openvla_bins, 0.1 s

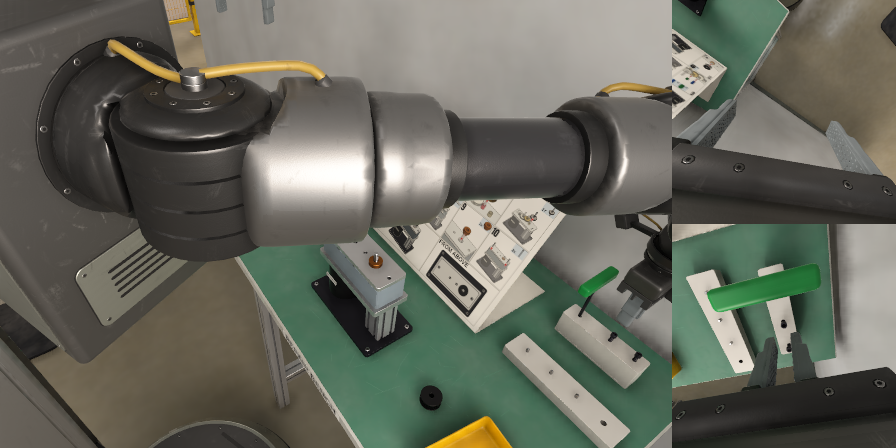R 473 144 733, 0 73 68, 84 -36 39, 18. L -177 -412 883, 0 73 68, -83 -37 41, 110. Base. Camera 1554, 0 -73 -68

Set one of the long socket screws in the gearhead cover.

128 133 132 128 128 128 41 128 128 128 128 128 128 255 128 128 128
